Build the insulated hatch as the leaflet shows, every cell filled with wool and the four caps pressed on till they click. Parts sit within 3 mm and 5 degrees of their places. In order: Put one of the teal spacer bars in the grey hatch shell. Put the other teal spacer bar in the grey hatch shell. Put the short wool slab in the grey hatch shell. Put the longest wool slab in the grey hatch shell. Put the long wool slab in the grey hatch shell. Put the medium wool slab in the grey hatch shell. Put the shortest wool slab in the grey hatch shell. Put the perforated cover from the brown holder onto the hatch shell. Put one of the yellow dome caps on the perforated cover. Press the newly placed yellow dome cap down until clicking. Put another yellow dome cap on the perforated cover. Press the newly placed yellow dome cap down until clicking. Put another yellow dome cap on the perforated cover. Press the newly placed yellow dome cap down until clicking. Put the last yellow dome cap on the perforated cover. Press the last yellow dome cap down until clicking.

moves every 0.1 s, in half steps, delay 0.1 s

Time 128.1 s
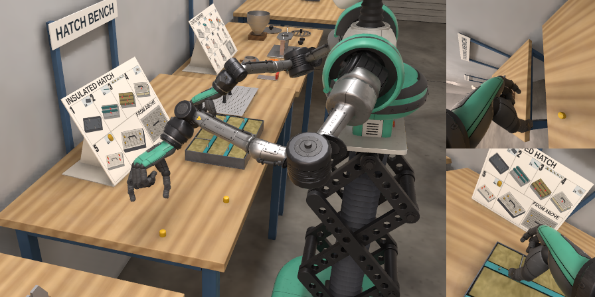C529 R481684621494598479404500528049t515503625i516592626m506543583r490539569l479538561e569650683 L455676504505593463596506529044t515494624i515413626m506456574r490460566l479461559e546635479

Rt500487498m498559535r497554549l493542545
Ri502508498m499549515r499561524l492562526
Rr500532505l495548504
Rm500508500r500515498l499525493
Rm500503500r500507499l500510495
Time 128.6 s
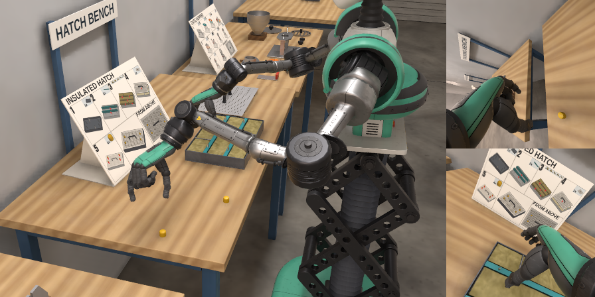C529 R481684621494598479404500528096t515488623i521605624m504605625r488600623l472598606e569650683 L455676504505593463596506529044t515494624i515413626m506456574r490460566l479461559e546635479

Rm500501500r500506499
R502498510501500503500t500509501i500491501m500496499r500496499l501495503
R509494534504498505500t500515501i500486501m500490499r500489500l501491504
R516492560506496506500t500515501i500486501m500488500r500489500l500492504
R521488585508494506500t500512500i500488500m500487500r500488500l500494503
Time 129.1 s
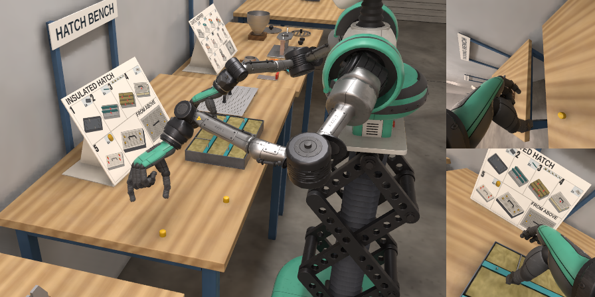C529 R482684626492598481404497528081t515500624i521594625m504599625r487597622l473596606e573649688 L455676503505593463596506529044t515494624i515413626m506456574r490460566l479461559e546635479

R525486599509494509500t500513500i500488500m500487500r500489500l500492503
R526486604511494510500t500513500i500489500m500488500r500489500l500490502e569468566
R526488604511494510500t500512500i500488500m500488500r500488500l500489501e569462561
R525488603510494507500t500508500i500495500m500488500r500488500l500489500e569460554
R525490603509494505500t500502500i500495500m500495500r500495500l500490500e568458547
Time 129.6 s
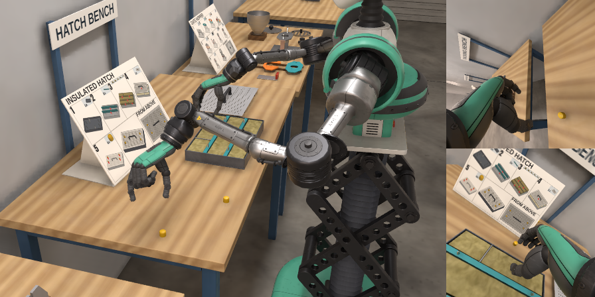C529 R488680652485598489403487522043t515519624i521575626m504579625r487578622l472582610e590641703 L455676504505593463596506529044t515494624i515413626m506456574r490460566l479461559e546635479

R524490605507494504500t500502500i500497500m500495500r500495500l500496500
R523494607507494499500t501503499i500496499m500499500l500497500
R523496607506494497500t500499500i500499500r500498500l500500499
R521498606506494494500t500503500i500498500m500499500l500499500
R521500606504494493500t501512498i500494499m500497499
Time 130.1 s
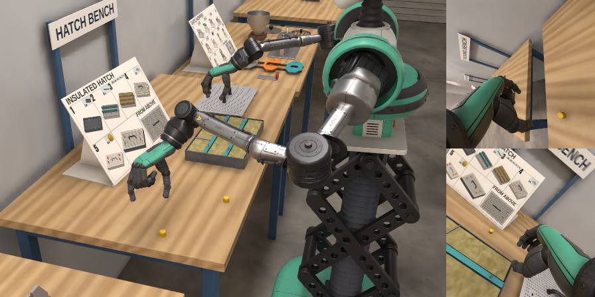C529 R494679679485599495402486515036t515522624i521571625m504573625r488572622l472574609e605630712 L455676504505593463596507529044t515494624i515413626m506456574r490460566l479461559e546635478

R518502607505494491500t500501500i501500500m500500501
R518504607505496487500m500500501
R518506607504496484500i500504501
R518508607502494483500
R518508607502494483500
